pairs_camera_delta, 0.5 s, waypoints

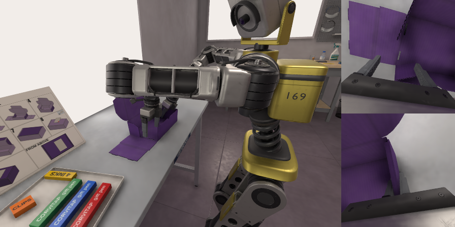R -47 10 1019, -41 73 55, 43 -38 82, 9. L -91 73 785, -7 90 43, 42 -37 83, 92. Base. Camera 438, -3 -92 -40

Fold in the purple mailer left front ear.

R: position x=+0 y=+15 z=+8 rotation rx=+0.2 ry=-0.3 rz=+0.8 grip=-8 | L: position x=-61 y=-12 z=-61 rotation rx=+0.8 ry=-0.5 rz=+1.1 grip=+18 | base forward=+0 left=+0 turn_left=+0.0
